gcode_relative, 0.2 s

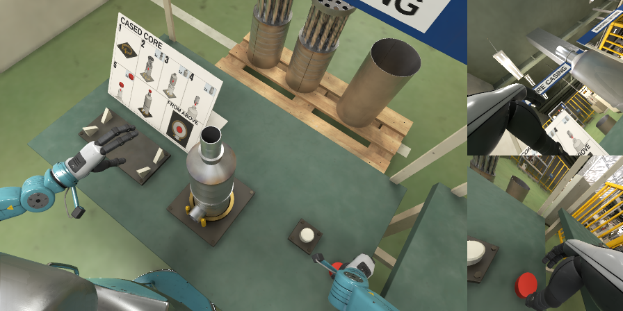R 300 -535 74, 0 0 -100, 63 -78 0, 66, tips 15 6 125, 22 87 125, 4 87 125. L 451 105 250, 69 -54 -49, -35 35 -87, 96, tips 15 12 123, 21 -106 124, 4 -106 126. Base. Camera 150 -188 956, 43 3 -90, 19 -98 6

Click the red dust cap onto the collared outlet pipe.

T1 G91 G1 X0.1 Y0.2 Z-11.9 A0.0 B0.0 C0.0 S66.0
